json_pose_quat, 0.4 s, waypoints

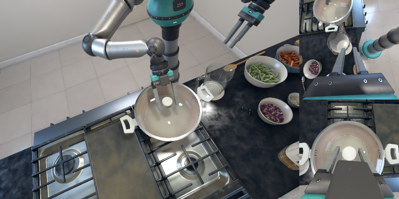R 446 -245 157, 56 -6 -83, -12 -99 -1, 61. L 329 112 236, 6 -57 -82, -100 0 -7, 25. Camera 733 -397 720, -52 14 -84, 40 91 -9
{"right": {"position": [0.446, -0.245, 0.157], "rotation": [0.015, 0.954, -0.056, 0.293], "gripper": 0.061}, "left": {"position": [0.329, 0.112, 0.236], "rotation": [0.187, 0.667, -0.682, 0.237], "gripper": 0.025}}

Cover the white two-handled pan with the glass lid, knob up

{"right": {"position": [0.425, -0.242, 0.212], "rotation": [0.018, 0.954, -0.055, 0.293], "gripper": 0.077}, "left": {"position": [0.330, 0.112, 0.236]}}
